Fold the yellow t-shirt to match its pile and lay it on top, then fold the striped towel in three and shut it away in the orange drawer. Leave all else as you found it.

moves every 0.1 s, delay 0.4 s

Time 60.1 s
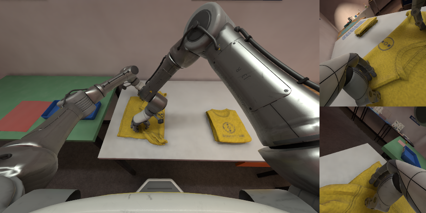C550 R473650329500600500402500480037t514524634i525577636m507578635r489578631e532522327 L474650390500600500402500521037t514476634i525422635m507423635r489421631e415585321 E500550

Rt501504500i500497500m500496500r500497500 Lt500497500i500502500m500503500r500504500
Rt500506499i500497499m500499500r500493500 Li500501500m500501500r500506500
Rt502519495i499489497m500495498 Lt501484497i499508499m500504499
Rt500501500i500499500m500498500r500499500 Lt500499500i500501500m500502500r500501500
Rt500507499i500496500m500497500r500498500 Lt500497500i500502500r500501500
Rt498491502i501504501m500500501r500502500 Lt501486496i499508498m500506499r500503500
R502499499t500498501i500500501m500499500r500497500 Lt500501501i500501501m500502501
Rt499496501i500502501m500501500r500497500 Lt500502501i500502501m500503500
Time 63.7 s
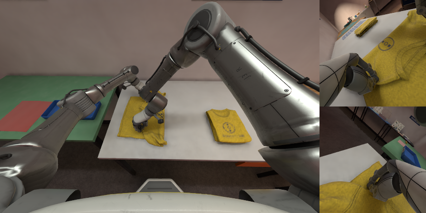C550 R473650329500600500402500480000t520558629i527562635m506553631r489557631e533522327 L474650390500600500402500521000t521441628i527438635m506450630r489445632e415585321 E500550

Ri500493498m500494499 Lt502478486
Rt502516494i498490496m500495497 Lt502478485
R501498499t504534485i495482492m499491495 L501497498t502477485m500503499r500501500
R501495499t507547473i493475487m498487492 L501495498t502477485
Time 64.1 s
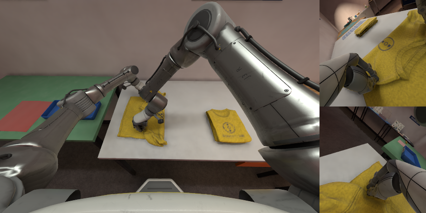C550 R473650329500600500402500480000t518546635i525558636m507556636r489552632e532522327 L474650390500600500402500521000t521441628i527438636m506450630r489446632e415585321 E500550

R502492499t506544475 L502492499t502477485
R503490498t505541476 L503489499t502477485i492526488
R504488498t505541476m497490494 L504487498t502477485
R505486499t505541476i492472486 L504485498t502477485
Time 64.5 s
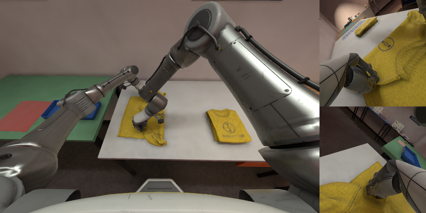C550 R473649329500600500402500480000t518550635i527557636m507553635r489552632e532522327 L474649390500600500402500521000t521440628i528439636m506451631r489446632e415585321 E500550

R505486499t505541476 L505485499t502476485r500501500
R506486499t505540476 L507485499t502476485
R507486499t505540476 L508487499t502476485i492526488r500498500
R508488499t499495501i498497499m499503501r500503500 L507487499t502476484m499503498
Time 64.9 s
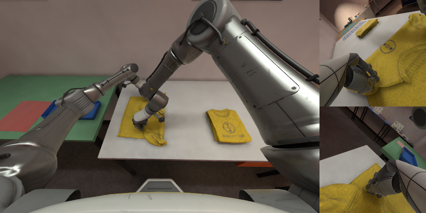C550 R474645329500600500402500480000t519552634i527558637m508552634r489552632e533518327 L475645390500600500402500521000t521441628i528439636m506451631r489447632e414584321 E500550

R506491498t499494501 L506490498t502476484i492527487
R504493499t499494500m499503501r500503500 L505492498t502476484
R503496499 Lt502476484
Lt502476484m500501500
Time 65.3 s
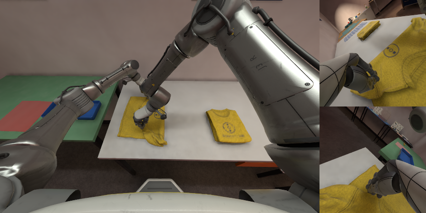C550 R476640329500600500402500480000t519553634i527558637m508552634r489552632e535513326 L477640390500600500402500521000t521440629i528438636m506451631r489447632e414581322 E500550

Rt502518493i497486495m500498499 L501499499t502476484
Rt503527487i495481491m500495497 Lt502476484
Rt502523490i496484493m500496498 Lt502476484
Rt500508497i496492497m500501500 Lt502476484
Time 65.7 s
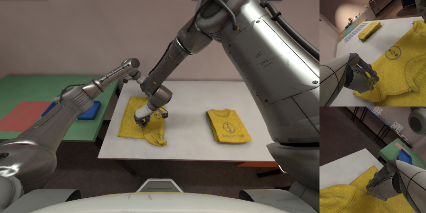C550 R477637329500600500402500480000t518548634i526558637m506552634r489555631e537510325 L478637390500600500402500521000t521440629i527437637m505454629r489445632e414580322 E500550

Rt501511496i493493497m499500500 Lt502476484
Rt501510496 Lt502476484
Rt501513495i496488495m500498500 Lt502476484
Rt501512495 Lt502476484
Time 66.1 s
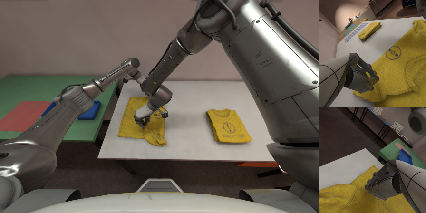C550 R477638329500600500402500480000t519552633i529555636m507551633r489555631e537510325 L479637390500600500402500521000t521440629i527437637m505454630r489445632e414580322 E500550

Rt501511495i497488495m500499499 Lt502476484
Rt500504498i497492497m500501500 Lt502476484
Rt500506497i497490496 Lt502476484
Rt502518491i496484493m500497498 Lt502476484
Rt502524488i495481491m500495497 Lt502476484
Rt503528485i494479490m500494497 Lt502476484
Rt503529483i494477489m499494497 Lt502476484
